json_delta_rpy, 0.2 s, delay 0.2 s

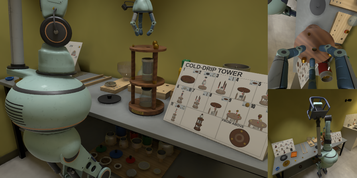R 282 -228 396, 0 -1 -100, 95 -30 1, 43, tips 0 -30 146, 26 15 147, -26 14 146. Base. Camera -594 -742 473, 79 51 -34, 54 -84 0

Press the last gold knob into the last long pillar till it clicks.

{"arm": {"position": {"x": 6.8, "y": 44.3, "z": -0.2}, "rotation": {"roll": 0.0, "pitch": -0.1, "yaw": 0.7}}}
